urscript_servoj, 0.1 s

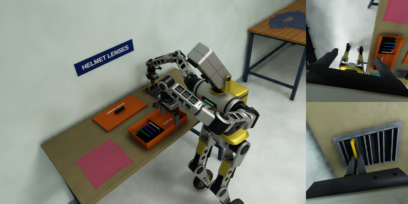R joints 65 115 -102 60 -61 66 -73, 57 -746 63, 0 0 -100, -17 98 0, 5. L joints 118 12 -75 75 -66 115 -107, 403 22 400, 0 0 -100, 0 -100 0, 110. Torso joints 433. Base. Camera 894 805 1215, -37 -71 -61, -84 53 -11
servoj([1.1296, 2.0090, -1.7872, 1.0443, -1.0667, 1.1552, -1.2678]) # right
rq_move(244) # right
servoj([2.0583, 0.2014, -1.3116, 1.3127, -1.1591, 2.0078, -1.8722]) # left
rq_move(0) # left
set_torso([0.433])
set_base([0.000, 0.000, 0.0000])

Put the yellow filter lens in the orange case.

servoj([1.0659, 2.0546, -1.6553, 1.0668, -1.0898, 1.2343, -1.2551]) # right
rq_move(255) # right
set_base([0.000, 0.000, -0.0001])
